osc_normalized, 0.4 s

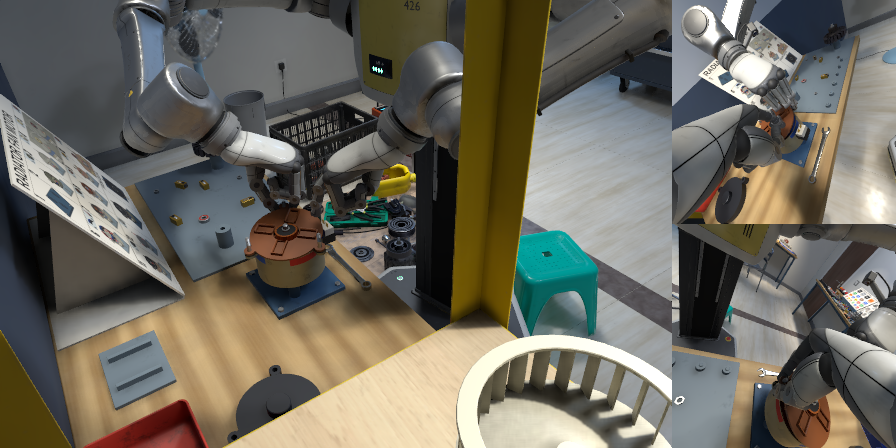R 521 101 99, -3 2 -100, -79 62 4, 0, tips 17 39 134, 18 61 135, 7 47 74, -11 45 65. L 487 235 119, 0 0 -100, -57 82 0, 0, tips 27 -85 102, 31 -118 131, 5 -44 71, -11 -41 64. Base. Camera 930 704 553, -53 -63 -56, -72 69 -8

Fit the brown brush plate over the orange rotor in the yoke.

[0.001, 0.000, -0.025, 0.000, 0.000, 0.000, 1.00, 0.000, 0.000, 0.000, 0.000, 0.000, 0.000, 0.000, 0.000, 0.000, 0.000, 0.000, 0.000, 0.002, 0.011, 0.053, 0.000, 0.000, 0.000, 1.00, 0.000, 0.000, 0.000, 0.000, 0.000, 0.000, 0.000, 0.000, 0.000, 0.000, 0.000, 0.000, 0.000, 0.000, 0.000]
